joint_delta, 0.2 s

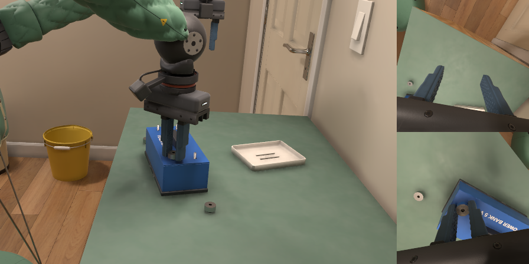R joints -17 140 8 118 130 -58 154, 638 -410 84, -1 0 -100, -80 59 1, 19. L joints 112 30 -89 100 -69 98 -7, 716 20 203, -1 0 -100, 98 20 -1, 60. Torso joints 455. Camera 598 -1126 416, 11 92 -38, 99 -9 7

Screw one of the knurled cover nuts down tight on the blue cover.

R498491507499492492505510
